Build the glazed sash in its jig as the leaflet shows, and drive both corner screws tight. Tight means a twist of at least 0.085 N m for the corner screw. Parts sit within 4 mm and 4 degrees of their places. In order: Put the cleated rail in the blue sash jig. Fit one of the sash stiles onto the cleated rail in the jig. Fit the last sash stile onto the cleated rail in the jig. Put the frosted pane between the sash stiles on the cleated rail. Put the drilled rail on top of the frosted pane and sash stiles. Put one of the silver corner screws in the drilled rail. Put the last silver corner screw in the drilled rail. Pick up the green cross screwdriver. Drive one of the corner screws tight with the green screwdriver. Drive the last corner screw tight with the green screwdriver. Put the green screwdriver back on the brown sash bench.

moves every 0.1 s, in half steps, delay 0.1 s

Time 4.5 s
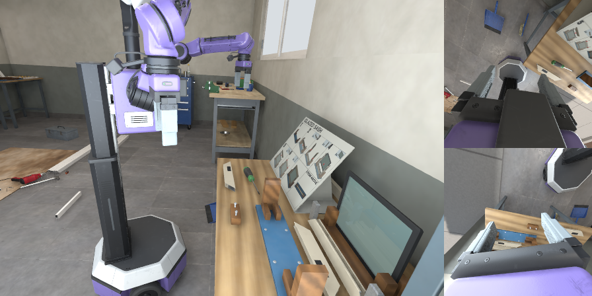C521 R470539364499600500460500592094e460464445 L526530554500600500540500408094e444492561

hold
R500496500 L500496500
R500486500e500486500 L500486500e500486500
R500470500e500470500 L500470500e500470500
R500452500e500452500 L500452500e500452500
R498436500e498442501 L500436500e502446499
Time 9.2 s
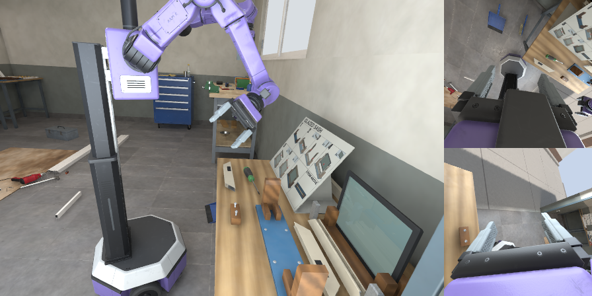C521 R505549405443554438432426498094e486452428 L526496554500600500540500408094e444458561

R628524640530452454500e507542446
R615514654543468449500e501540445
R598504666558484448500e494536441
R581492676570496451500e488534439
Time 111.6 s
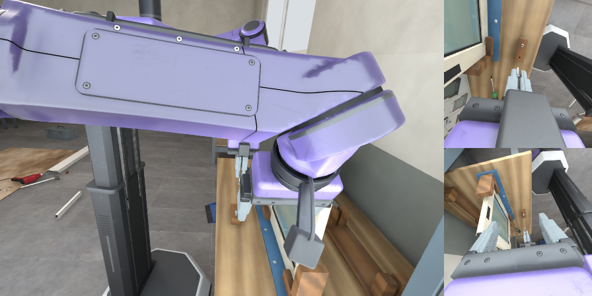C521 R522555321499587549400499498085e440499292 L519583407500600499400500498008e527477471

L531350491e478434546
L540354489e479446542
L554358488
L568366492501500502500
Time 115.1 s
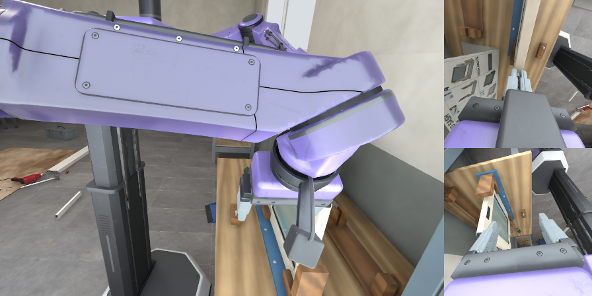C521 R522555321499587549400500498085e440499292 L549555404498600500400498498008e526470479

hold
hold
hold
R499502504500500500460 L500498500
R498510518496500499460 L499486504e500498510
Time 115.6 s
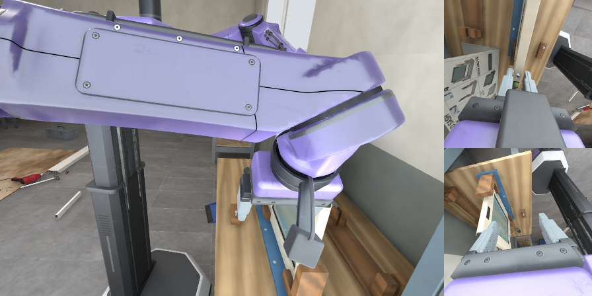C521 R522555321499587549400500498085e440499292 L549555404498600500400498498024e526470479

R495520536494500501460 L498472508498500500500
R493538562488500499478 L493466527490500500500
R493552587484500500500 L487470546484500500500
R493566605480500499500 L479478571474500498500
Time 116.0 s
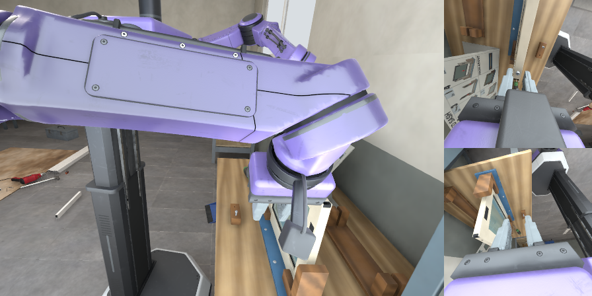C521 R522557324499588547400499498030e440499292 L548552404498600499400498498024e526469481

R494574618476500498500 L473490586467500498540e486502651
R493580622476500498500 L473508584466500498540
R490584625476500498500 L477526570469500499540
R492582628476500498500 L483538545476500498521
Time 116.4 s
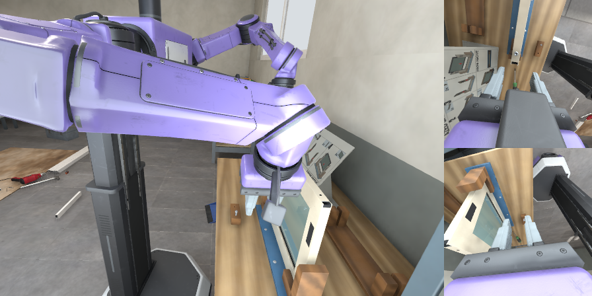C521 R521567340498593537400499498030e445500292 L545550415499599485400499498064e524468500

R490582627476500498500 L490538522484500498500
R490580627476500498500e623524528 L496528507
R490580627476500498500e631532538
R487580629476500498500
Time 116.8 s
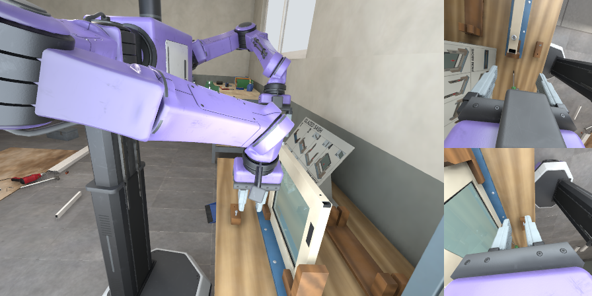C521 R520580359499597525400499498030e460502294 L543555421500597474400500498085e523472511

R487580629476500498500 L500502502
R490582625476500498500
R492582619476500498500e638550601
R494574608478500497500
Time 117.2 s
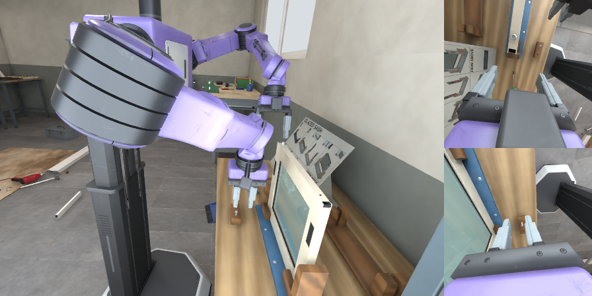C521 R518592378498599512400499498030e481507302 L543556421500597474400500498085e523472511

R495564596482500498500
R496548575486500497500
R496534557490500498500
R497520536
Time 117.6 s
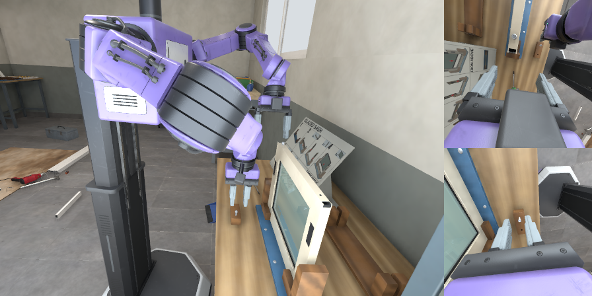C521 R517602393499600502400499498030e497514317 L543556421500597474400500498085e523472511

hold
R500504508
hold
hold
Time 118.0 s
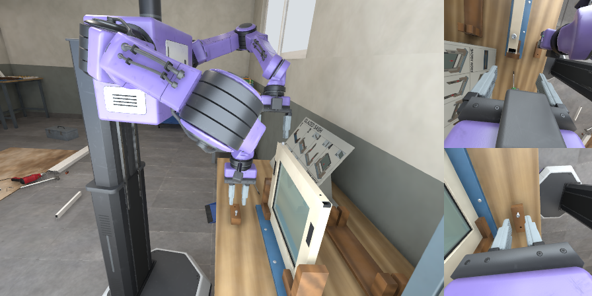C521 R517605397500600499400500498030e501515322 L543556421500597474400500498085e523473511

hold
R500514500500500500496
R500526498e497520505
R500538498
R499542498
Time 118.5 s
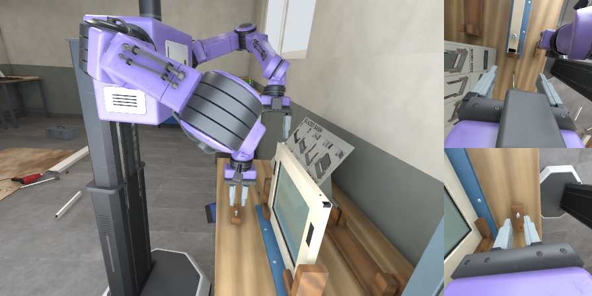C521 R517606397500600499400500498026e501516323 L543556421500596474400500498085e523473511

R499542498
R499538498
hold
hold
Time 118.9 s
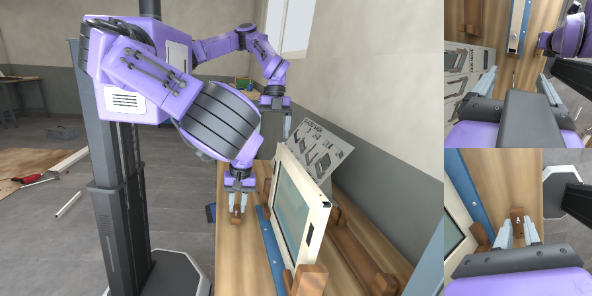C521 R517612397500600499400500498026e501520324 L543556421500597474400500498085e523473511

R500506500
hold
hold
R500500500500500500474
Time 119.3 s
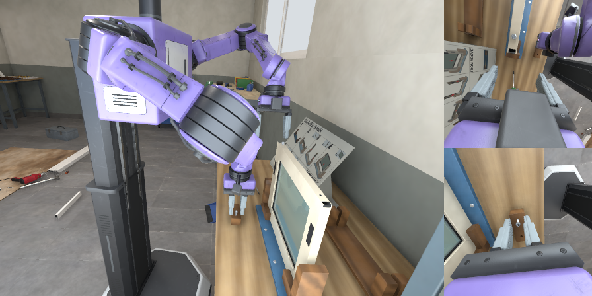C521 R517614397500600499400500498026e500520324 L543556421500597474400500498085e523473511

hold
hold
hold
R500498500
R500486500
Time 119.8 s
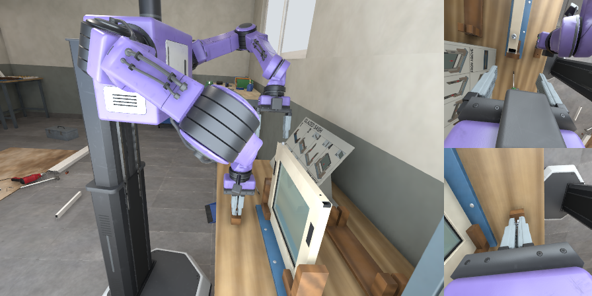C521 R517614397500600499400500498008e501520324 L543556421500597474400500498085e523473511

R500472502
R500458500e498482489
R500450498
R501454496
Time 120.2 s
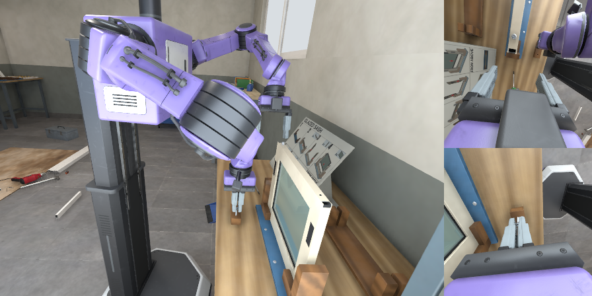C521 R517610397500600499400500498008e501519324 L543556421500596474400500498085e523473511

R500462498
R500476500
hold
hold
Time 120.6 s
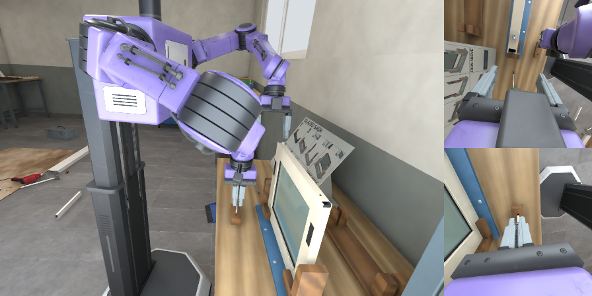C521 R517605396500600499400500498008e500516322 L543556421500597474400500498085e523472511

R500498500
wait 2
R502484492
R504464483
R506434466e480462464
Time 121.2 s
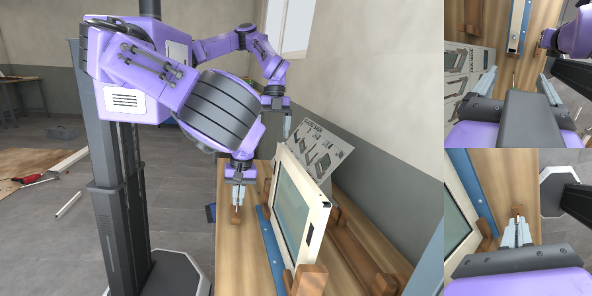C521 R517604396500600499400500498008e500515322 L543556421500597474400500498085e523472511

R506408452e467448449
R510388441e457436440
R516376434e451428441
R518370432e444428441
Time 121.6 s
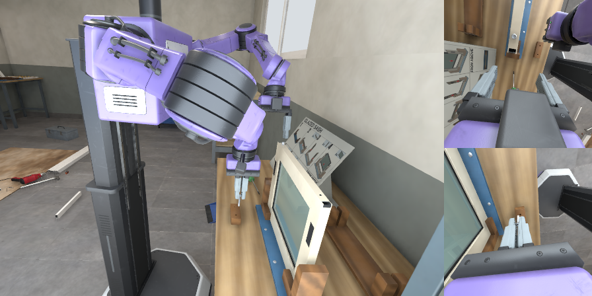C521 R518593391500600500400500498008e497508315 L543556421500596474400500498085e523473511

R517368432e439432446 Le500498500
R517368430498500501500e436434449
R518368426e431442452
R526376418
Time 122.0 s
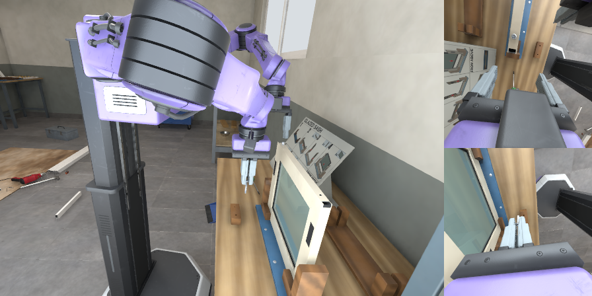C521 R521574381500600500400500498008e488498306 L543556421500596474400500498085e523473511

R536384412
R548394405
R556404398
R560412395 L500500500
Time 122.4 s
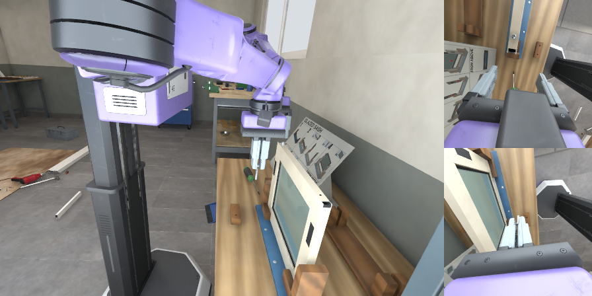C521 R525556368500600499400500498008e478491300 L543556421500596474400500498085e523473511

R565420394
R573436396498500500500
R580456398e500498500
R580482408e510506502
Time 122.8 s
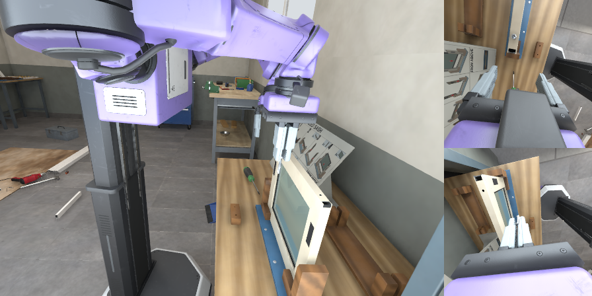C521 R535544353500600499400500498008e472488298 L543556421500596474400500498085e523473511

R574502423
R560512440
R545514459
R527510476
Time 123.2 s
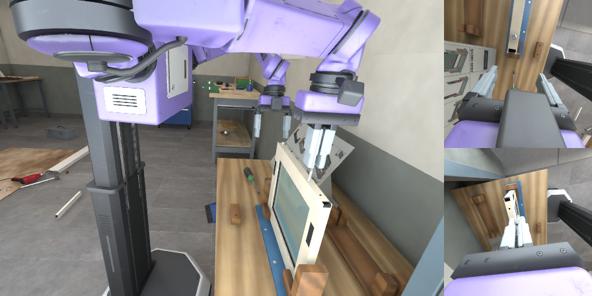C521 R546542341500600499400500498008e474489299 L543556421500597474400500498085e523472511

hold
R505502495
hold
hold
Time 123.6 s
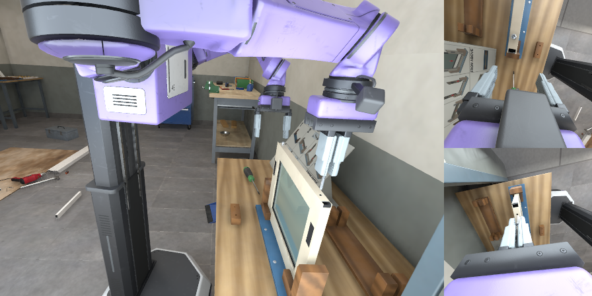C521 R549543337500600498400500498008e475489299 L543556421500597474400500498085e523472511

R503508503
R505512505
R505516505
R505516505
R503518503
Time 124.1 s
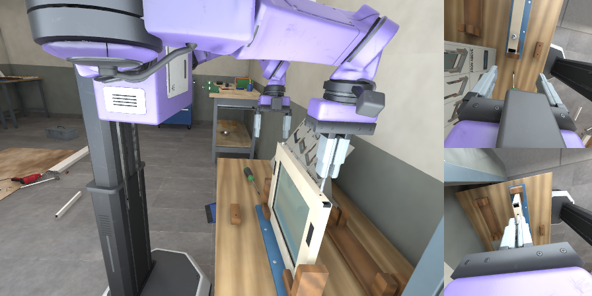C521 R550545338500600498400500498008e476490300 L543556421500597474400500498085e523472511

R502520500
R502518499
hold
hold
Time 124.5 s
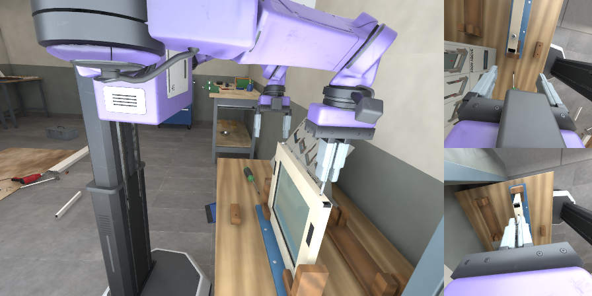C521 R550546338501600498400500498008e476490300 L543556421501596474400500498085e523472511

L502502499500500502500
hold
hold
hold
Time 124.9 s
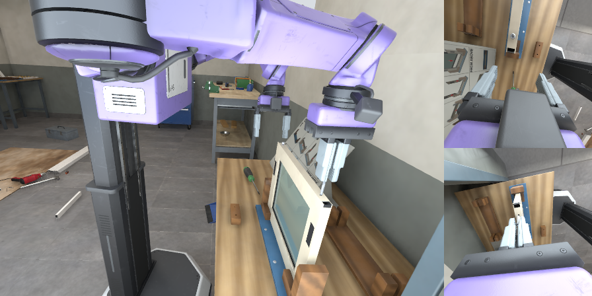C521 R550546338501600498400501498008e476490300 L543556421500596474400500498085e523473511

R498504500
R498496500
R498490500
R499486498
